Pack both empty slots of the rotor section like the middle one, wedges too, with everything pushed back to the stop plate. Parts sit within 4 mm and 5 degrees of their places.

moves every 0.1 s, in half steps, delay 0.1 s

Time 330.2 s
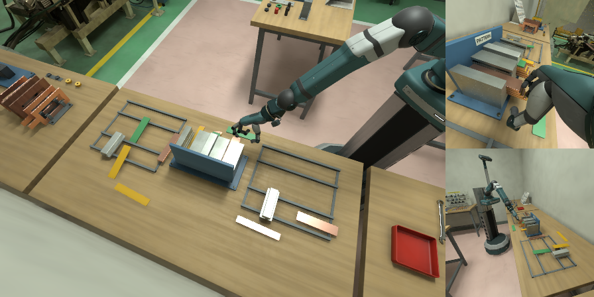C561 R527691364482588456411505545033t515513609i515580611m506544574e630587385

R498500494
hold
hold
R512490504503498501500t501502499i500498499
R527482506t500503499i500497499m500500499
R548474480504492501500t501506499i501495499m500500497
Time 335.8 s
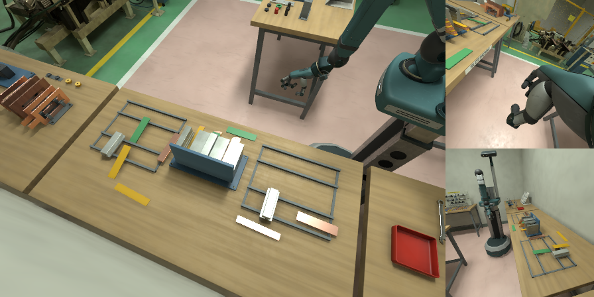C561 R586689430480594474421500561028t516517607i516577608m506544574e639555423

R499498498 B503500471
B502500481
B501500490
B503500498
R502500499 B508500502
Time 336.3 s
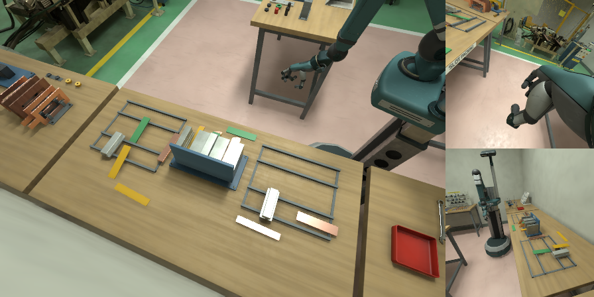C561 R587689440478594475426500567028t516517607i516577608m506544574e640555430

B515500505
B522500508
B529500510
B536500512
B543500513
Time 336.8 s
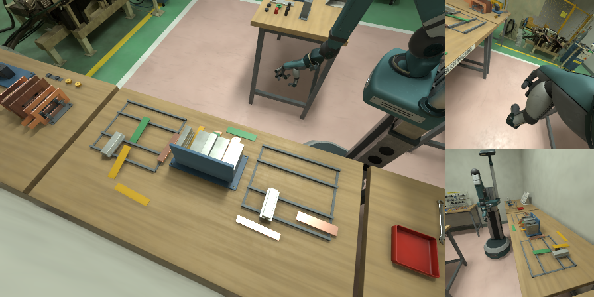C561 R579689444478594475424500565028t516517607i516577608m506544574e633555435

B549501515
B554501517
B560501518
B564501518
B568501520
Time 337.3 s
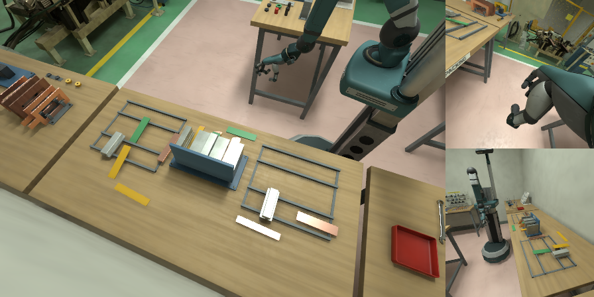C561 R555689453480594474421500561028t516517607i516577608m506544574e611555446

R497500499 B570501520
R499500498 B574501521
B575502522
B577502523
B577502522
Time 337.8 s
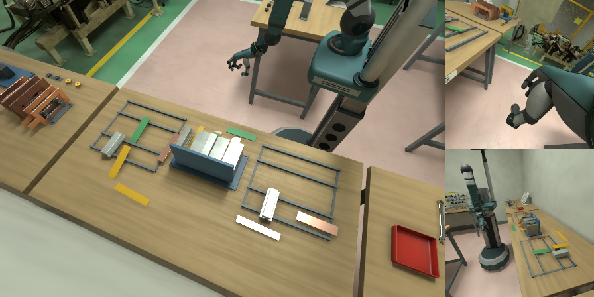C561 R521689463482594472416500554028t516517607i516577608m506544574e579555460

B576501520
B576501521
B575502522
B571502522
B568501519
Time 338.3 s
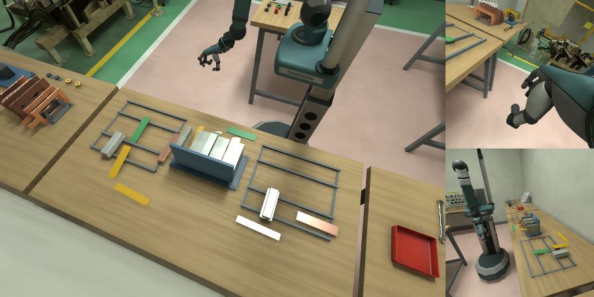C561 R486689471484594471412500548028t516517607i516577608m506544574e543555473

B564501517
B560501518
B555501516
B550501513
B544501512
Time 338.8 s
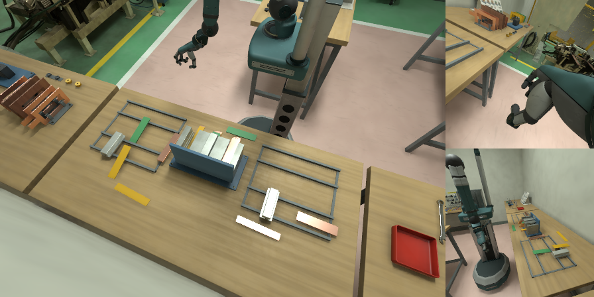C561 R457690476486594470409500542028t516517607i516577608m506544574e512555482

B537501511
B530500508
B523500505
B516500504
B509500504
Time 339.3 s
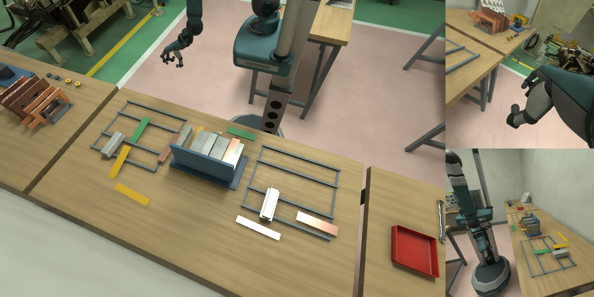C561 R441690478487594470408500539028t516517607i516577608m506544574e495555486

hold
hold
hold
hold
hold
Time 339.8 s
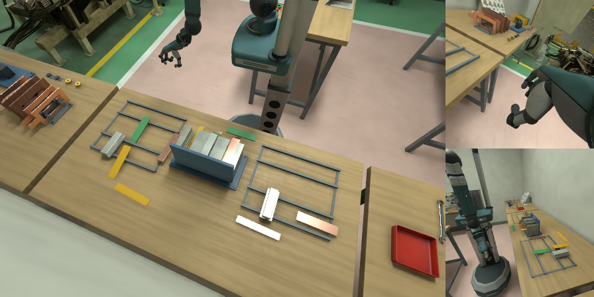C561 R440689478487594470408500539028t516517607i516577608m506544574e493555486

R504502475502492499500
R510504446504482499500
R517506418506472498500
R524508401506466500500
R532508393506464500500
